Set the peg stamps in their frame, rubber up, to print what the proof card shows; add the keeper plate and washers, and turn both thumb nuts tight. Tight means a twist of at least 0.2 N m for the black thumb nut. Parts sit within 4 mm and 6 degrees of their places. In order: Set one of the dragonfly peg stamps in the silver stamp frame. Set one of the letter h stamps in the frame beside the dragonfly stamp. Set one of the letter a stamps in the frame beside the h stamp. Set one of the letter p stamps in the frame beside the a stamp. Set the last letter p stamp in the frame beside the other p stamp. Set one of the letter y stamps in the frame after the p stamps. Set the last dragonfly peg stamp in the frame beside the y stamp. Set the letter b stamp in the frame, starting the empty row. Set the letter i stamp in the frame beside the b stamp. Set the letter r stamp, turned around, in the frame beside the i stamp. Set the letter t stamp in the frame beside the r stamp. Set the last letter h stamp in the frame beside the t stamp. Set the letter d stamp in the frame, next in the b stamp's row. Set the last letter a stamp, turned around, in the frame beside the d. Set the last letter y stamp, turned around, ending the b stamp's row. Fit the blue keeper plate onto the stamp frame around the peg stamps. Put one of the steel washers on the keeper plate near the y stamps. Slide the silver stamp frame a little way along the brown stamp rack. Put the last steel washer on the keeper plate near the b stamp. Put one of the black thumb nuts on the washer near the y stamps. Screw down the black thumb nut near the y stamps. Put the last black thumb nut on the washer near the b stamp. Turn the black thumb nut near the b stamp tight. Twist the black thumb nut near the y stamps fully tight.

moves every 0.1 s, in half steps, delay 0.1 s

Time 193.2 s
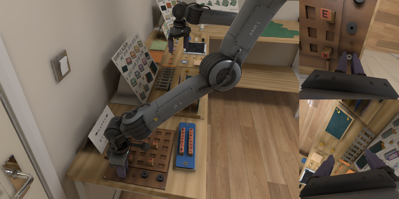C536 R538633558501600498417500445094e624588538 L468681391501600500480500402017e545579399

hold
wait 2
L498492501
L498484501
L500476500
L502472499
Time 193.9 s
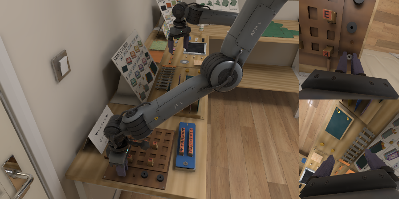C536 R538633558501600498417500445094e624588538 L468679391501600499480500402017e546580399

L503466501
L503462503
L516468513
L527476524
L540488536
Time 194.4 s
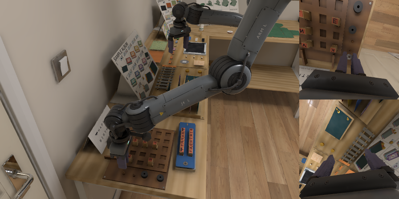C536 R538633558501600498417499445094e624588538 L470670392500600499480500402017e553583401

L546496540
L552502544
L554502548
L558500552
L563500555
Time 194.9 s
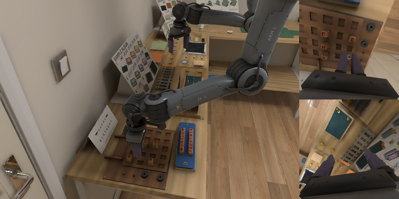C536 R538633558501600498417500445094e624588538 L484668405500600499480499402017e568588406

L566500558
L568500561
L568502563
L570502562
L569502560
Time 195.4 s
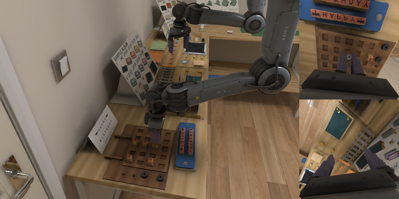C536 R538633558501600498417500445094e624588538 L503668421501600499480499402017e587589409

L568502561
L564500556
L560500553
L556500549
L553498546
